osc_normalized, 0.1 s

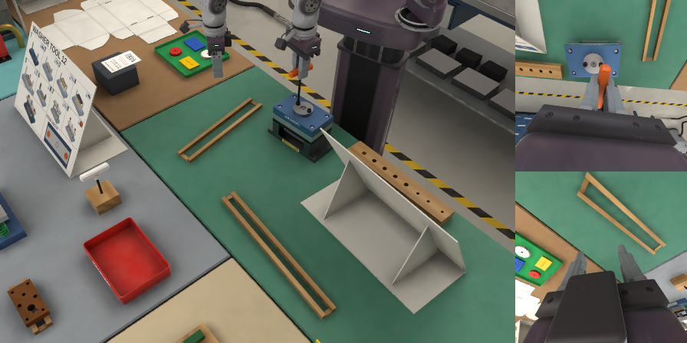R 394 -283 1030, 0 1 -100, 76 65 1, 60. L 351 -16 1100, 0 0 -100, -35 -94 0, 15. Base. Camera 1385 559 1974, -55 -39 -74, -57 82 0

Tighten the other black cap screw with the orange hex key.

[0.000, 0.000, 0.000, 0.000, 0.000, 0.000, -0.29, 0.000, 0.000, 0.000, 0.000, 0.000, 0.000, 0.99, 0.000, 0.000, 0.000]
